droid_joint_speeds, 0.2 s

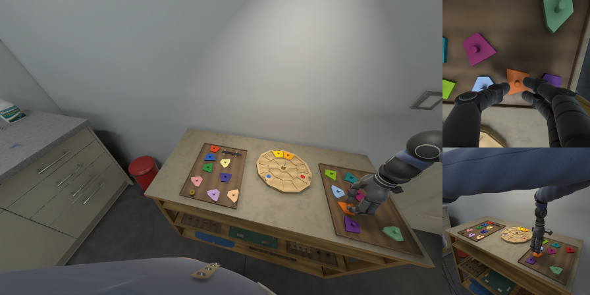R joints 110 62 -127 118 -69 -1 -43, 619 -427 56, 0 0 -100, -100 -10 0, 23, tips 0 -24 176, 15 22 178, -15 22 178. Torso joints 708. Base. Camera 132 21 707, 67 25 -70, 35 -94 -1

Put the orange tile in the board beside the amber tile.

[0.08, -0.05, -0.14, -0.01, 0.09, 0.02, 0.01, 0.85, 0.000, 0.000, 0.000, 0.000, 0.000, 0.000, 0.000, 0.000, 0.000, -0.013, 0.000, 0.000, 0.00]
